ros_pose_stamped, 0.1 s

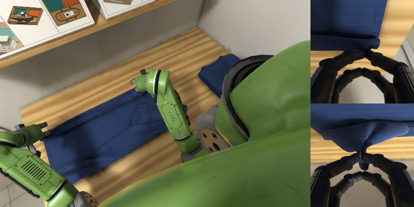R 484 -187 931, 65 0 -76, 0 100 0, 0, tips 18 -10 144, 18 6 143, -18 5 142, -18 -5 142. L 510 300 869, 49 0 -87, 0 100 0, 0, tips 18 9 145, 18 -2 142, -18 -5 143, -18 5 142. Base. Camera 87 -32 1510, 40 -24 -89, -51 -86 0
right_pose: {position: {x: 0.4841, y: -0.1866, z: 0.9309}, orientation: {x: 0.002, y: 0.938, z: -0.002, w: 0.346}}
right_gripper: {position: 0.0001}
right_thumb: {thumb_x: 0.0180, thumb_y: -0.0099, thumb_z: 0.1442}
right_index: {index_x: 0.0184, index_y: 0.0061, index_z: 0.1432}
right_middle: {middle_x: -0.0184, middle_y: 0.0049, middle_z: 0.1423}
right_ring: {ring_x: -0.0184, ring_y: -0.0047, ring_z: 0.1423}
left_pose: {position: {x: 0.5104, y: 0.3003, z: 0.8694}, orientation: {x: 0.001, y: 0.967, z: 0.001, w: 0.255}}
left_gripper: {position: 0.0000}
left_thumb: {thumb_x: 0.0180, thumb_y: 0.0092, thumb_z: 0.1452}
left_index: {index_x: 0.0184, index_y: -0.0024, index_z: 0.1416}
left_middle: {middle_x: -0.0184, middle_y: -0.0049, middle_z: 0.1427}
left_ring: {ring_x: -0.0184, ring_y: 0.0046, ring_z: 0.1425}
base: {forward: 0.0000, left: 0.0000, turn_left: 0.000}

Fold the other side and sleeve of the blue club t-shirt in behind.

right_pose: {position: {x: 0.4666, y: -0.1866, z: 0.9178}, orientation: {x: 0.002, y: 0.941, z: -0.001, w: 0.337}}
right_gripper: {position: 0.0000}
right_thumb: {thumb_x: 0.0180, thumb_y: 0.0132, thumb_z: 0.1310}
right_index: {index_x: 0.0184, index_y: -0.0254, index_z: 0.1223}
right_middle: {middle_x: -0.0184, middle_y: -0.0241, middle_z: 0.1232}
right_ring: {ring_x: -0.0184, ring_y: 0.0242, ring_z: 0.1232}
left_pose: {position: {x: 0.5020, y: 0.3008, z: 0.8625}, orientation: {x: 0.001, y: 0.966, z: 0.000, w: 0.259}}
left_thumb: {thumb_x: 0.0183, thumb_y: -0.0157, thumb_z: 0.1299}
left_index: {index_x: 0.0184, index_y: 0.0243, index_z: 0.1232}
left_middle: {middle_x: -0.0184, middle_y: 0.0251, middle_z: 0.1227}
left_ring: {ring_x: -0.0184, ring_y: -0.0252, ring_z: 0.1225}
base: {forward: 0.0001, left: 0.0000, turn_left: 0.000}
